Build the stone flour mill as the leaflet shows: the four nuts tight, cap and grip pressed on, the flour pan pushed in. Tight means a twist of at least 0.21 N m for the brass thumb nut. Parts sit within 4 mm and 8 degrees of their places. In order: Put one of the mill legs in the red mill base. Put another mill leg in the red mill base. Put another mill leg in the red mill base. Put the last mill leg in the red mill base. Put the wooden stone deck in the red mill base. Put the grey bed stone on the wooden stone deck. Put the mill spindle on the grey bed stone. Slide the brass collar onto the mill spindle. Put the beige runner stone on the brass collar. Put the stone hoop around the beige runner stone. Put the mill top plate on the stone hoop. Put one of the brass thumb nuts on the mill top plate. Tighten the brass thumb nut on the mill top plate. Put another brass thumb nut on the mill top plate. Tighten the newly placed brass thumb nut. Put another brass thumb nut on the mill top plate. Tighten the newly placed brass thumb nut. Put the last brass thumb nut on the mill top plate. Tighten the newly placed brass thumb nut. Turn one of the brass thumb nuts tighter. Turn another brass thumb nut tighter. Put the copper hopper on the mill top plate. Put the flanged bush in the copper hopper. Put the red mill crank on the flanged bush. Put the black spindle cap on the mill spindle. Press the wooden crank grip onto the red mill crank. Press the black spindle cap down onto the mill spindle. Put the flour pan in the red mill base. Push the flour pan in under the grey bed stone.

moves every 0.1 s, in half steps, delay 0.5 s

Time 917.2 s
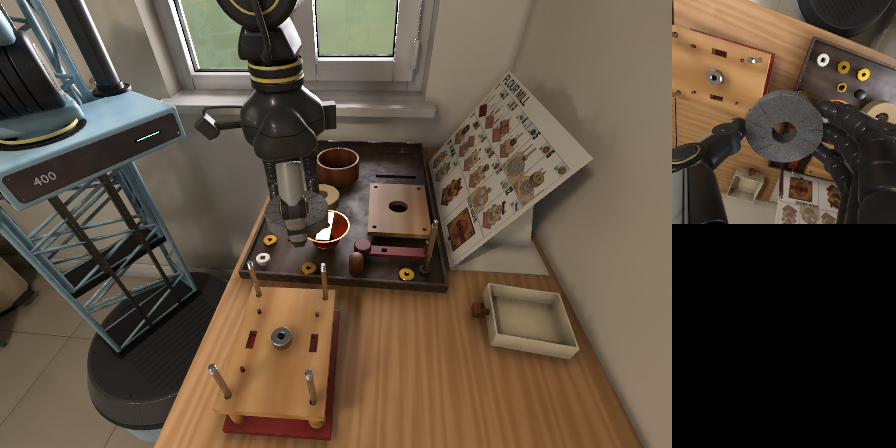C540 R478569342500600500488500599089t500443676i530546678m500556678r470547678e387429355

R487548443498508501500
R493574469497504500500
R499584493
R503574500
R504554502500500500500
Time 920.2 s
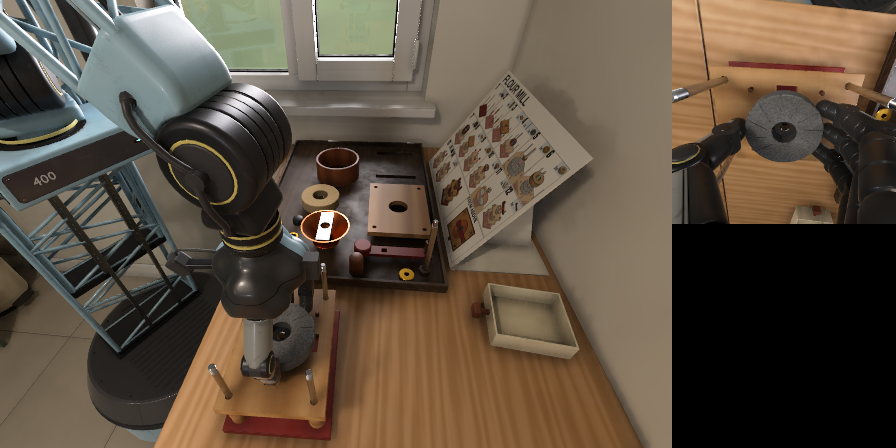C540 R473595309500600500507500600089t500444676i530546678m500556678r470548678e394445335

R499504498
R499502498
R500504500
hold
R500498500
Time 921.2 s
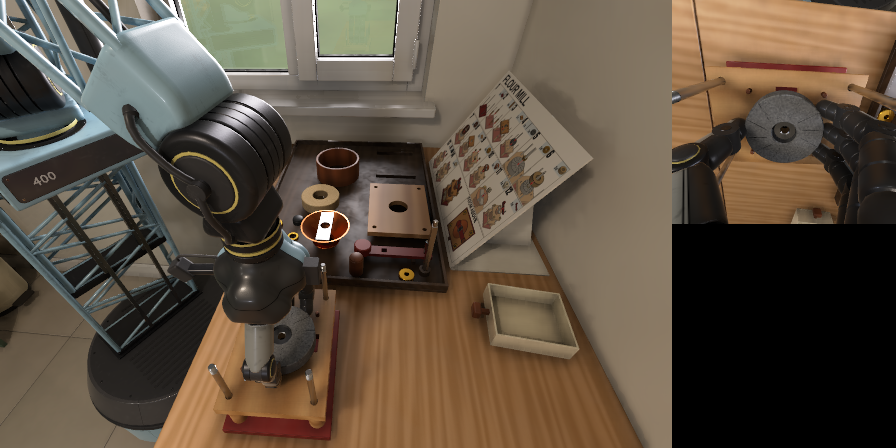C540 R473597309500600500507500600089t500444676i530546678m500556678r470548678e395446334

R500500500t500519498i500490499m500490499r500489498
Rt500503500i500498500m500498500r500498500
Rt500499500i500501500m500501500r500501500
R500498500
Rt500499500i500501500m500501500r500501500
Ri500501500m500501500r500501500
Rt500497500i500504500m500504500r500504500
Rt500493500i500512500m500508500r500512500
Rt500488500i500517500m500510500r500515500
Rt500490500i500515500m500509500r500513500
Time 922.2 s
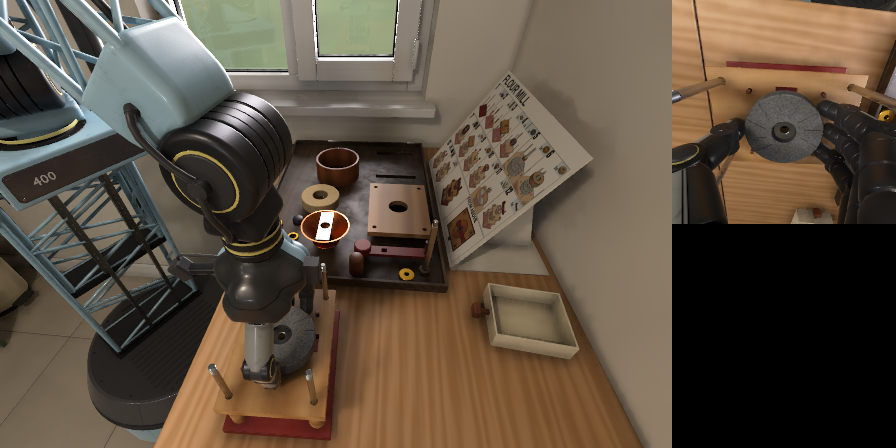C540 R473597309500600500507500600093t500441676i530548678m500558678r470549678e395446334

Rt500495500m500505500
Rt500499500i500503500m500501500
Rt500501500m500499500
Rm500498500
Rm500497500
Rm500498500
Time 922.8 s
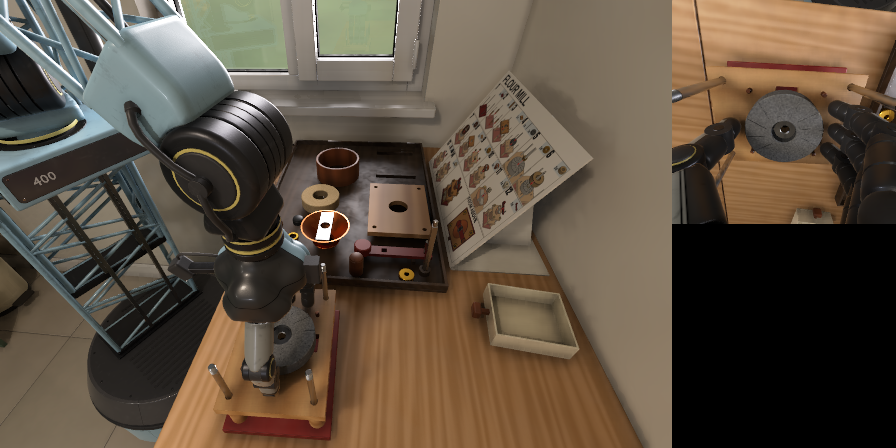C540 R473597309500600500507500600113t500432676i530563678m500568678r470563678e395446334

R500498500
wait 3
R500490500t500496500i500503500m500503500r500504500
R499476498t500493500i500507500m500506500r500507500
R499452496t500490500i500510500m500509500r500510500
R499434496t500489500i500511500m500511500r500511500
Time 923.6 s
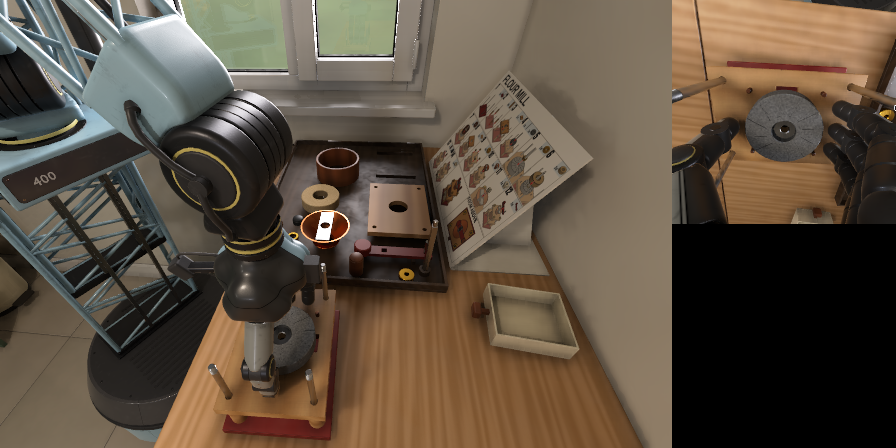C540 R473596309500600500507500600112t500432676i530566678m500567678r470566678e395446334

R499416498t500488500i500511500m500511500r500511500
R502410506t500488500i500511500m500510500r500511500
R522418518t500491501m500511500
R548436533i500507500r500507500
R570464548500502500500t500495500
R579484557
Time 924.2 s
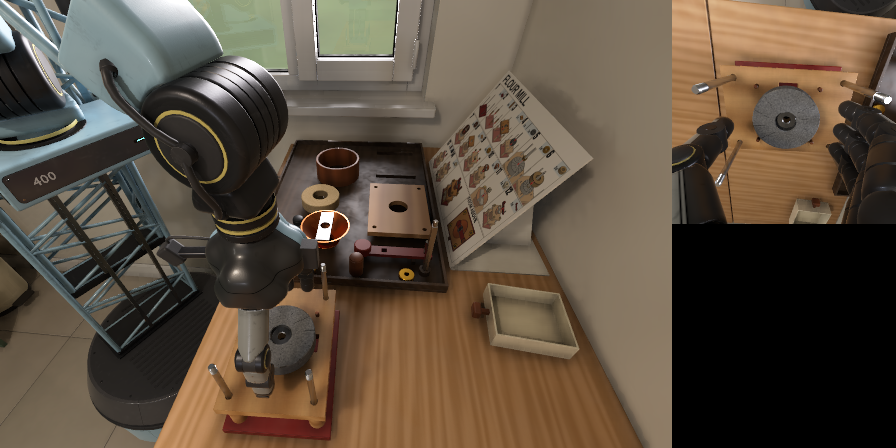C540 R473588308500600499507501600129t500423676i530576678m500576678r470576679e391442337

R580498561
R580502561500502500500
R578502561
R578500561502502499500
R576500559
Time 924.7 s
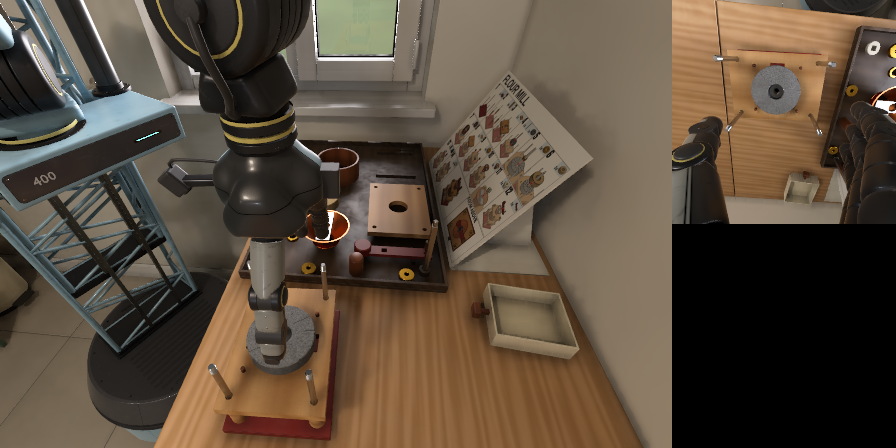C540 R481570314500600499508501600152t500410677i530590678m500591678r470590678e389436344

R578500555
R579500557500502500500
R582500560
R580502561
R579506559
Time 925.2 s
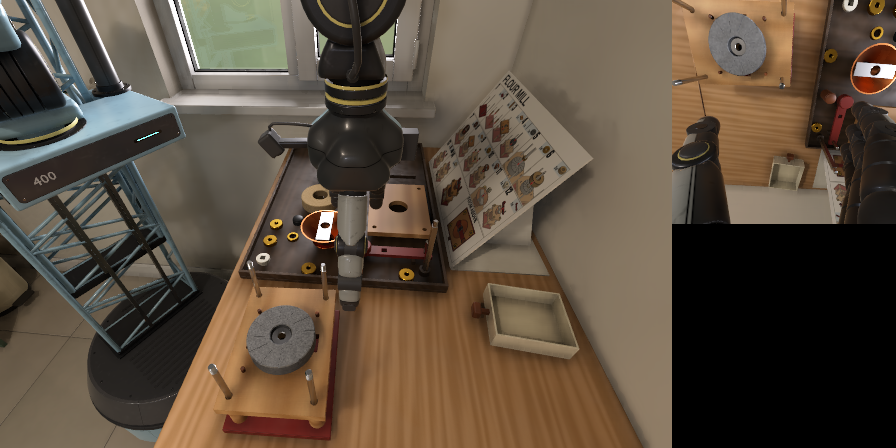C540 R501570330500600500509500600152t500407676i530590678m500591678r470591678e403442348

R571516553
R558528543499502498500
R537528527
R521518514
R508508504
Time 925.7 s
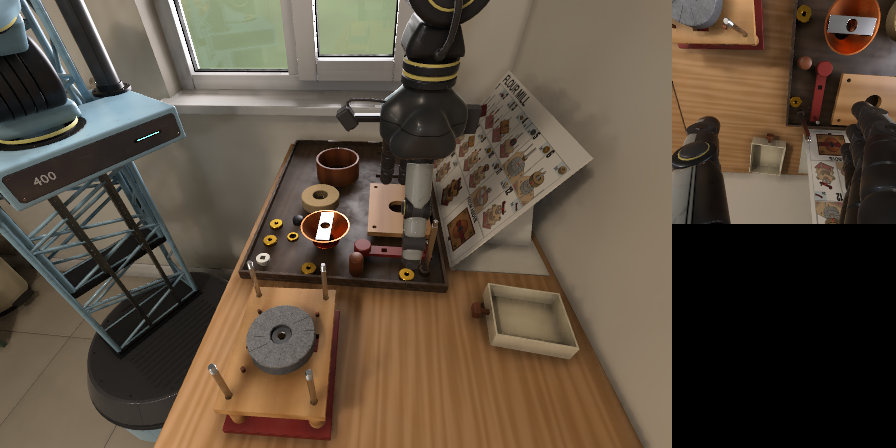C540 R522570345500600500511500599152t500407676i530590678m500591678r470591678e419450352

hold
hold
hold
Ri500501500
Ri500506497r500506497
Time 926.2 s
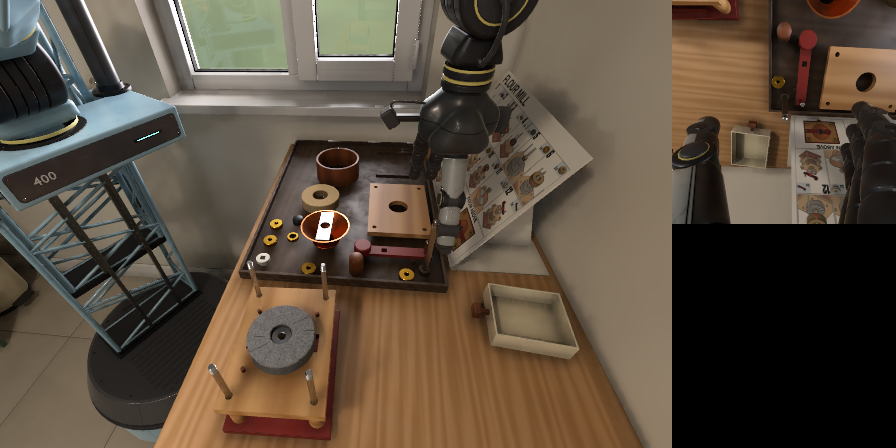C540 R535575354500600500512501599152t500407676i530590678m500591678r470591678e430459357

Ri500517492r500516492
Ri500523487r500528484
Ri500521488r500521487
Ri500520485r500516489
Ri500513490r500511491
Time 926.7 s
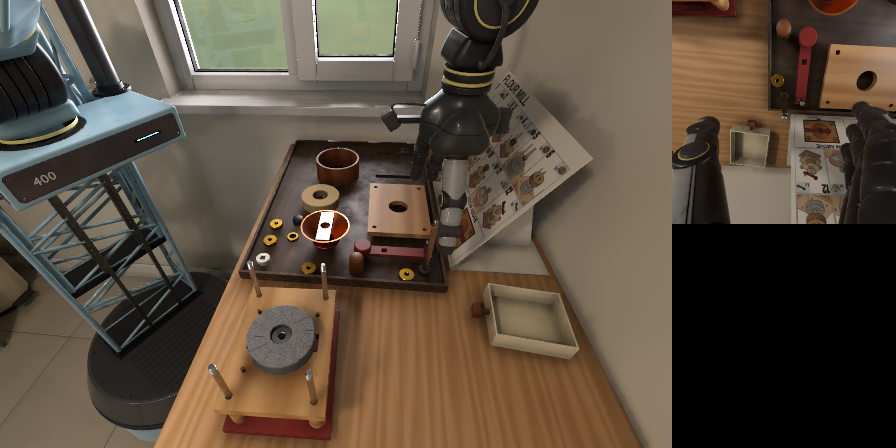C540 R535575354500600499512500599152t500407676i530591678m500591678r470591678e430459356

hold
hold
R500502500t500502500m500498500
R500506500t500505500m500495500
R500510500t500508500m500492500
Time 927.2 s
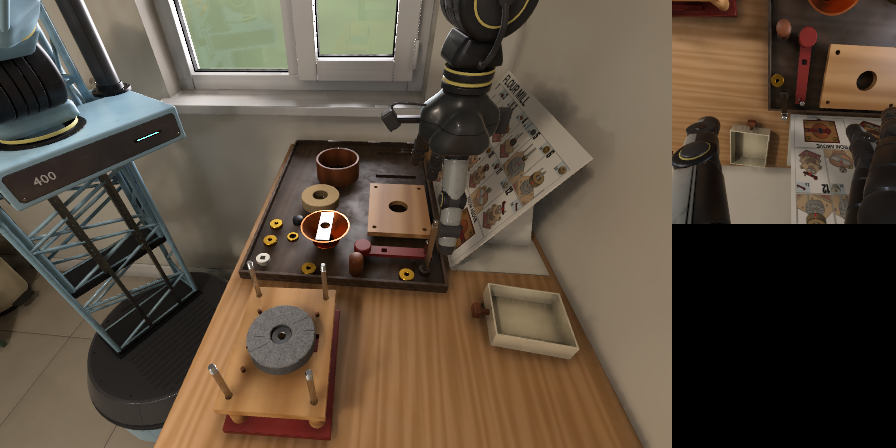C540 R535575354500600500512500599152t500407676i530620661m500591678r470619662e430459356

R500514500t500510499m500490499
R500518500t500510499m500490499
R501522502t500509499m500490499
R500522500t500507500m500490500
R502520499502500499500t500506500m500489500
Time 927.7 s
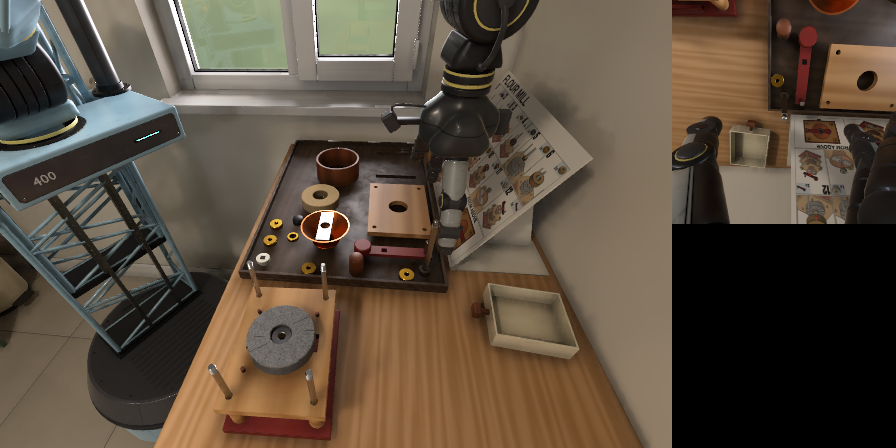C540 R535576354500600500512500599152t500411677i530624658m500587679r470625657e430459356

R499520498t500506500m500489500
R499520498t500507499m500488500
R497522500t500508499m500489500
R497522500t500508499m500488500
R497522500t500508500m500488500
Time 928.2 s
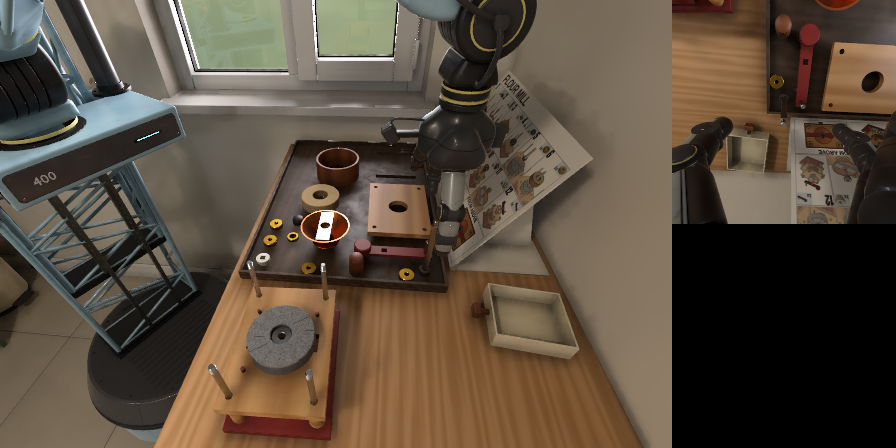C540 R536581354500600500512500599123t500424676i530624658m500571678r470625657e432461356

R500520500t500509500m500488500
R501522502t500509500m500488500
R501522502t500510500m500488500
R500522503t500510500m500488500
R501520502t500510500m500488500
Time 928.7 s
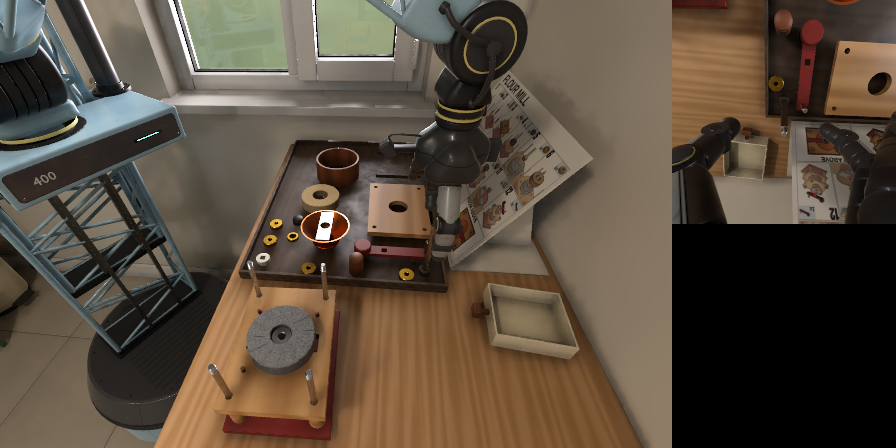C540 R535587354501600500512500599096t500434676i530624658m500554678r470625657e433463355

R500518500t500510500m500488500
R502516499t500511500m500495500
R500512500t500512500m500495500
R500508500t500512500
Rt500512500
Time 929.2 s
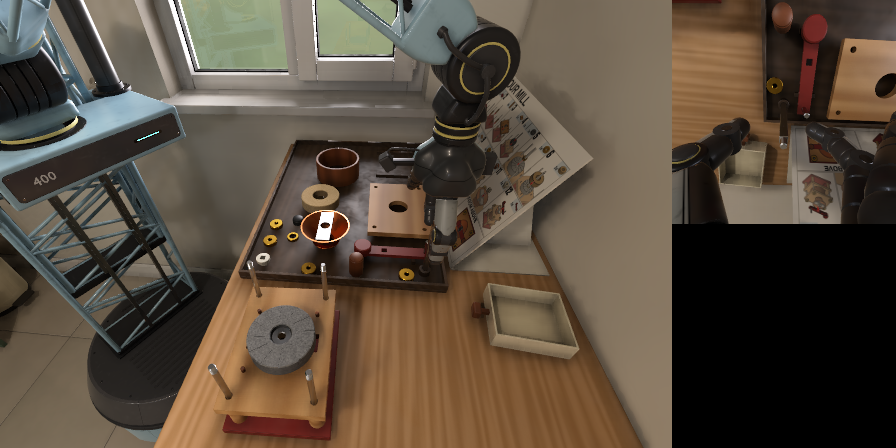C540 R535592354501600500512500599066t500447676i530624658m500536678r470625657e435465354

R500500500t500512500
Rt500505499i500499500m500490498r500499501
Rt500501500i500501499m500500501r500500499
Rt500501500m500501500
Rt500503501
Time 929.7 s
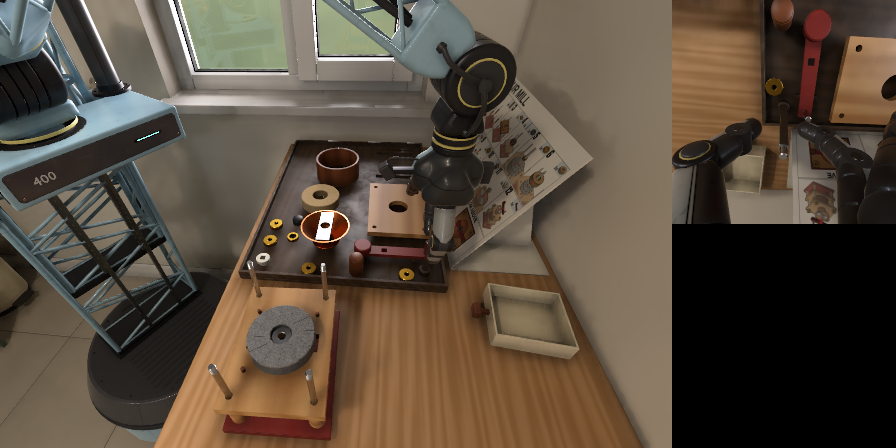C540 R536596354501600500512500599041t500462676i530624658m500526678r470625657e436467354

Rt500501500m500498500r500503497
Rt500504500m500496500
Rt500505500
Rm500495500
Rt500505500m500496500
